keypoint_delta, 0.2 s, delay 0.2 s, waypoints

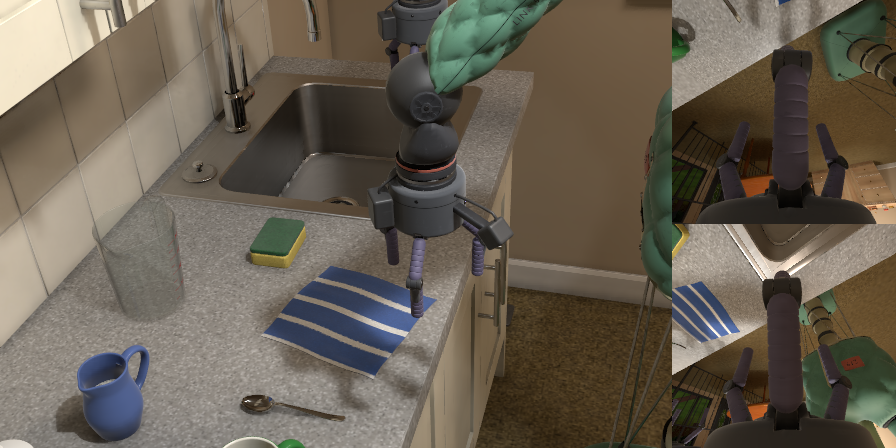R 87 606 1262, 0 100 0, 31 0 95, 102. L 57 629 800, 0 100 0, 31 0 95, 102. Camera 831, -4 56 83, 100 8 0

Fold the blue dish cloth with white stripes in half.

R490540400524500553476500447 L470540530476500447524500553
